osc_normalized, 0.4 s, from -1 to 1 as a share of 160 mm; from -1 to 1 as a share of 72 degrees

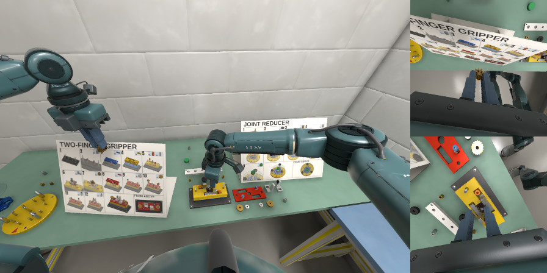R 438 2 115, 0 0 -100, -98 19 0, 22. L 393 349 329, 0 0 -100, -1 -100 0, 12. Base. Head 5 38. Camera 115 8 596, 78 7 -62, 9 -100 0

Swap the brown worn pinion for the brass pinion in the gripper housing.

[-0.012, 0.079, -0.022, -0.001, 0.001, -0.022, 0.60, 0.000, 0.000, 0.000, 0.000, 0.000, 0.000, 1.00, 0.000, 0.000, 0.000, 0.000, 0.000]
